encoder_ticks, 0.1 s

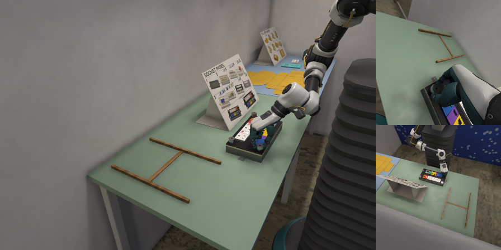R joints -45 18 123 -24 -62 75, 188 -365 68, 1 -1 -100, 63 -78 1, 10, tips 16 29 125, 16 64 126, 7 44 70, -10 42 63, -22 41 57. Torso joints 454. Base. Camera 963 -96 599, -69 -54 -48, -60 80 -4
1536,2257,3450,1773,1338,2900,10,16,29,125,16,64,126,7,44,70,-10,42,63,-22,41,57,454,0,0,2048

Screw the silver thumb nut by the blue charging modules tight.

1539,2257,3450,1775,1336,2898,16,17,24,124,15,68,125,7,44,70,-10,42,63,-22,41,57,454,0,0,2048
